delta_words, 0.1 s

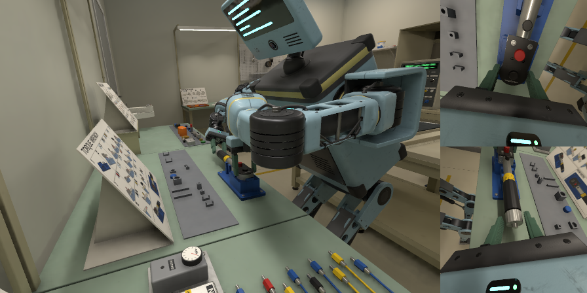R -21 312 966, 6 53 -85, -86 -40 -31, 43. L 68 297 704, 0 100 -1, 94 0 33, 56. Base. Camera 368, -2 28 96, 100 6 0

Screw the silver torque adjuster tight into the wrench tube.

R right 0 tipnear 3 tipleft 9 L right 0 close 10 B500500500
